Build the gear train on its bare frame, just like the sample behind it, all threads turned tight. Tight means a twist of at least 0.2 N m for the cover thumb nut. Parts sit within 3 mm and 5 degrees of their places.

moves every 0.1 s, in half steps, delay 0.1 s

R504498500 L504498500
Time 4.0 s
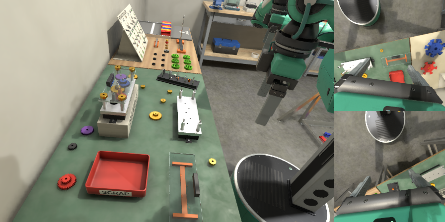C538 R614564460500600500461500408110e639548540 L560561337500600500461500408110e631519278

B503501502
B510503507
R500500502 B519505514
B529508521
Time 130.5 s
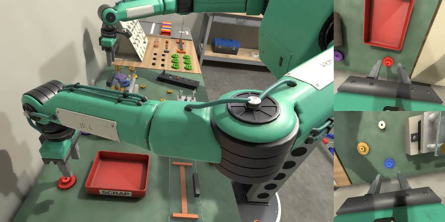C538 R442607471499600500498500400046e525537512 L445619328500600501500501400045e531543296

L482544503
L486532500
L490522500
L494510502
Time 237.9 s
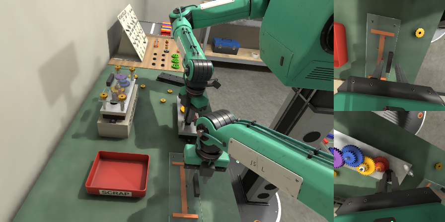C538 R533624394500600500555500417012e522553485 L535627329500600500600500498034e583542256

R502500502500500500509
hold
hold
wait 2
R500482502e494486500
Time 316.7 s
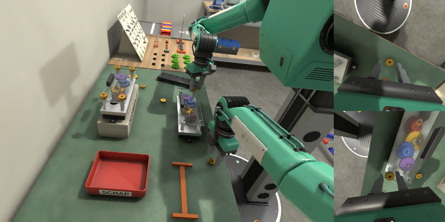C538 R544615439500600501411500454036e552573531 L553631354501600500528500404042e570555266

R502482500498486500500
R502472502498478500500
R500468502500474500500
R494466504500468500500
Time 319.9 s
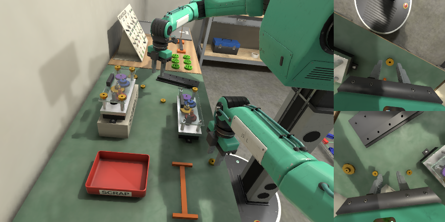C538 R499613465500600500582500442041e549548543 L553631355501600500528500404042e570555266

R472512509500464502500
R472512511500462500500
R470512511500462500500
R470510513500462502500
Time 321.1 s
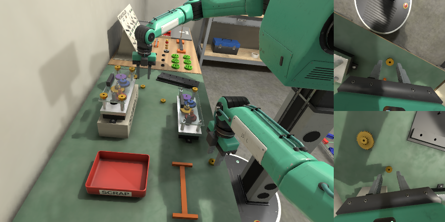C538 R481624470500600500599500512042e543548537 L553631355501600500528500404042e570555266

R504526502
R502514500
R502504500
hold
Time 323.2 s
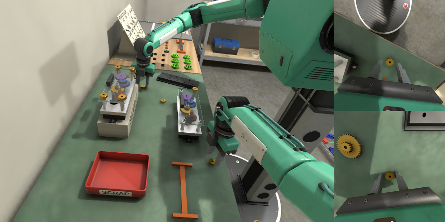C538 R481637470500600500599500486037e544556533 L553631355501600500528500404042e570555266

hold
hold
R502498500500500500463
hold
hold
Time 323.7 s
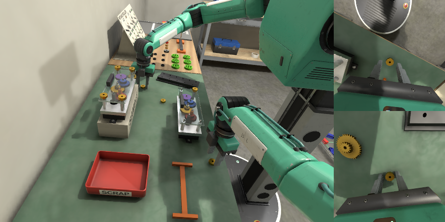C538 R481637470500600500599500486026e544556533 L553631355501600500528500404042e570555266

hold
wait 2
R502494500e494492498
R502490498
R500484500
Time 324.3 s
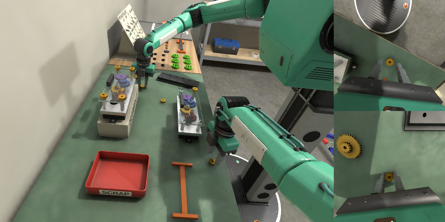C538 R481637470500600500599500486025e543555533 L553631355501600500528500404042e570555266

R502480502
R504480504500494500500
R506482502500486500500
R508480502500480500500
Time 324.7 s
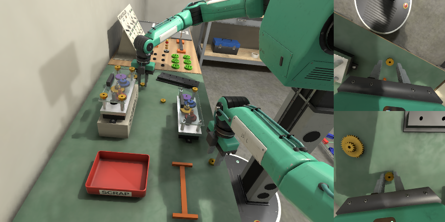C538 R481634470500600500599500488025e543553534 L553631355501600500528500404042e570555266

R510476502500474500500
R512472500500468500500
R512468500500464500500
R512464502500462500500
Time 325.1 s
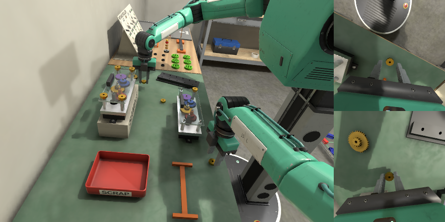C538 R482629470500600500600500506025e544551536 L553631355501600500528500404042e570555266

R512462504500462500500
R516464502500462500500
R518468501500462500500
R522474497500462500500
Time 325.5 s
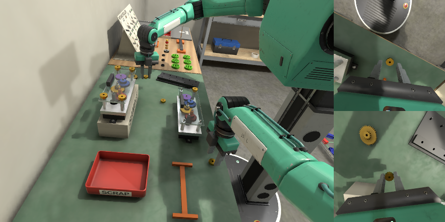C538 R485622470500600500594500534025e545547539 L553631355501600500528500404042e570555266

R526482491500462500500e498484504
R528486485500462500500
R528486485500462500500
R530486485500462500500
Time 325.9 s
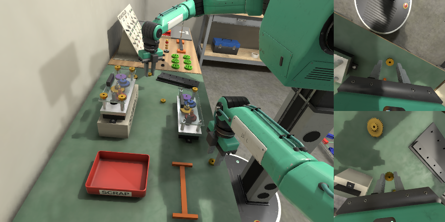C538 R489618469499600500581500559025e545543541 L553631355501600500528500404042e570555266

R530484485500462500500
R532484485500462500500
R530484485500462500500
R530486485500462500500
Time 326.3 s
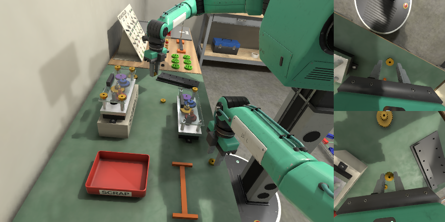C538 R496615465499600500561500579025e546542542 L553631355501600500528500404042e570555266

R530486483500462498500
R532484483500462498500
R534482483500462500500
R532484483500462500500
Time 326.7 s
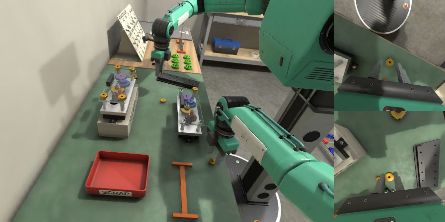C538 R502612462500600500536500593025e546541542 L553631355501600500528500404042e570555266

R532484483500462500500e492486496
R530486483500462500500
R530488483500462500500
R529490479500462500500
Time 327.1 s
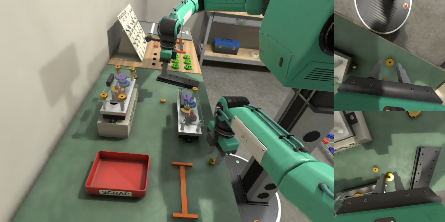C538 R508609458500600500508500600025e545538542 L553631355501600500528500404042e570555266

R527492477500462500500
R525494477500462500500
R525496477500462500500
R525498477500462500500
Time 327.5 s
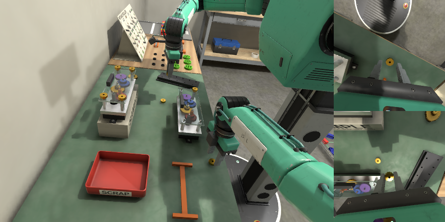C538 R513607454499600500480500598025e543538541 L553631354501600500528500404042e570555266

R525498475500462500500
R525498475500462500500
R523498475500462500500
R525498473500462498500
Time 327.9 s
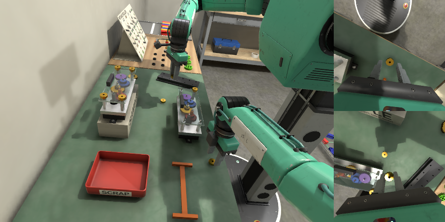C538 R518607448499600500453499588025e541538538 L553631354501600500528500404042e570555266

R527496473500462498500
R527496473500462500500e483492480
R525496475500462500500
R523498479500466500500
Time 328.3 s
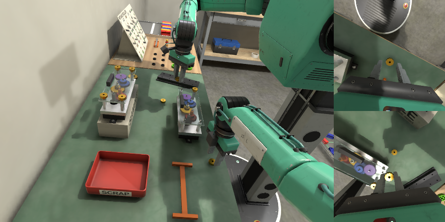C538 R523607443500600500433500574025e537537533 L553631354501600500528500404042e570555266

R522502483500470500500
R514510492498474500500
R506518498498478500500
R502520500500484500500
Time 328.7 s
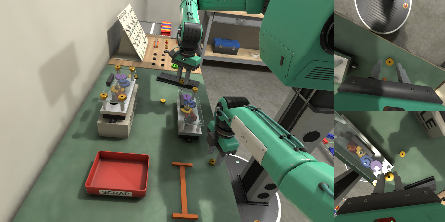C538 R528608439500600500416500553025e535537530 L553631354501600500528500404042e570555266

R502516500500490500500
hold
hold
hold
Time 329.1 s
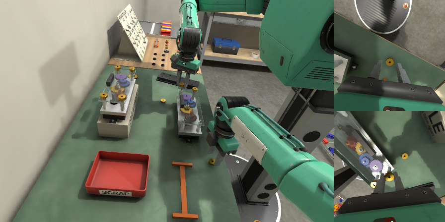C538 R528611439500600500411500546025e535539530 L553631354501600500528500404042e570555266

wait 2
R502502502
R504506504
R506508504
R506506504
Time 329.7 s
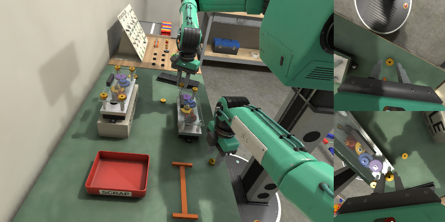C538 R528612439500600500411500547025e535539530 L553631354501600500528500404042e570555266

R504504504
hold
R502500500
R502502500
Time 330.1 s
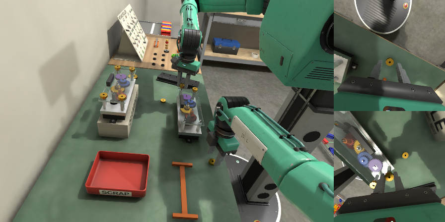C538 R528613440500600500411500546025e536540531 L553631354501600500528500404042e570555266

R502504500
R500506500
R500506502500498502500
R502506502
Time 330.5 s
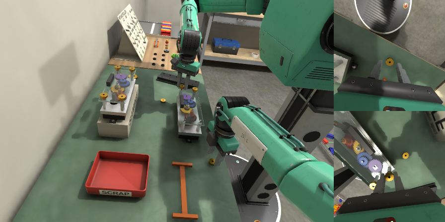C538 R528614440500600500411500547025e536540530 L553631354501600500528500404042e570555266

R500504502
R500502502
R500504502
hold
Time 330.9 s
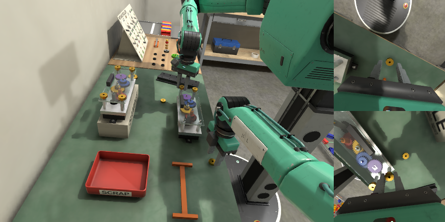C538 R528615440500600500411500546025e536540530 L553631354501600500528500404042e570555266

hold
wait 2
R502504502500516500500
R502504502500536500500
R500506500500566500500
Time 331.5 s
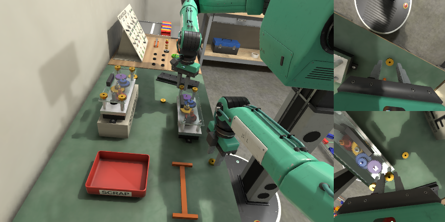C538 R528615440499600500415500553025e536541530 L553631354501600500528500404042e570555266

R500506500500590500500
R500504500500604500500
R502504500500606500500
R500506500500608500500e510528502
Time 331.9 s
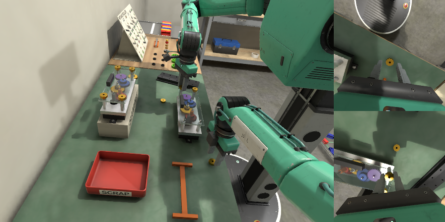C538 R528615440500600500464500593025e538546531 L553631355501600500528500404042e570555266

R500506500500606502500e510526502
R500506500500606502500e512530502
R500506500498608500500e512532500
R500506500498608500500e514534500
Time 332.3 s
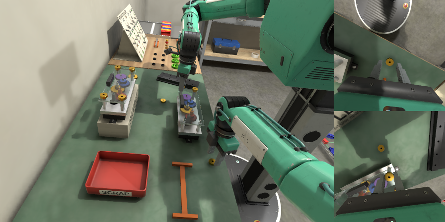C538 R528615439500600501539500592025e540551531 L553631354501600500528500404042e570555266

R498506500500606500500
R498506500500606502500
R498506500500608502500
R498504500500608500500
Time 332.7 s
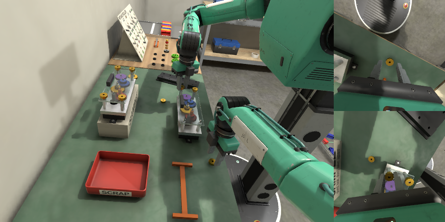C538 R528615439500600501593500538025e543558531 L553631354501600500528500404042e570555266

R498504500500606502500
R498506500500606502500
R498506502498606502500
R498506502498606502500e518530497
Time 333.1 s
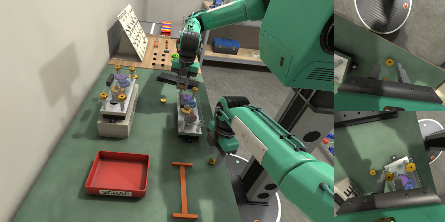C538 R528615439500600501593500462025e546565530 L553631354501600500528500404042e570555266

R500504502500608502500
R500504502500606500500
R500504502500606500500
R500504502500608502500
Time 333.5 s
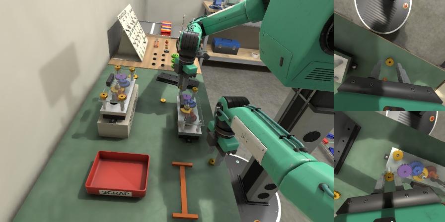C538 R528615440500600500540500408025e550572529 L553631354501600500528500404042e570555266

R500504502500606502500e520530491
R500504502500606500500e508510500
R502504504498606500500e506506502
R502504504500606502500e504502502
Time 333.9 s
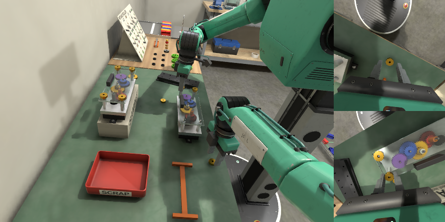C538 R528615440500600500465500406025e553577527 L553631354501600500528500404042e570555266

R500506504500608500500e510512498
R500506504500608500500e520528491
R500506504500604502500e524538485
R500506504500586502500
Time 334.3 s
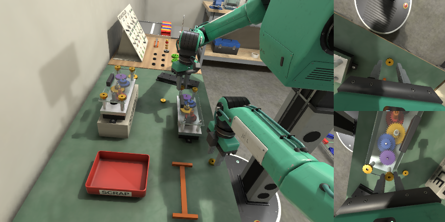C538 R528615440500600500409500458025e555580526 L554631354501600500528500404042e570555266

R500504502500562500500
R500504502500536500500
hold
hold
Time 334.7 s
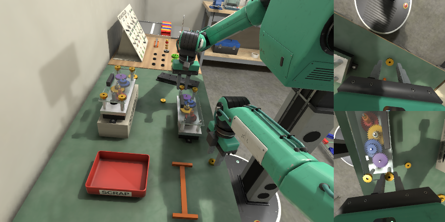C538 R528615440500600500400500495025e558585524 L553631354501600500528500404042e570555266

hold
R500504502500500502514
R500504502500500502511
hold
hold
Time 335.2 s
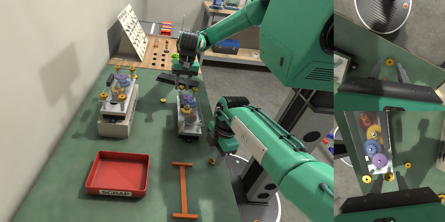C538 R528616440500600500400500495038e559586524 L553631354501600500528500404042e570555266

R504498502500492500500
R502500500500478500500
R500500498500452500500
R500498498500422500500
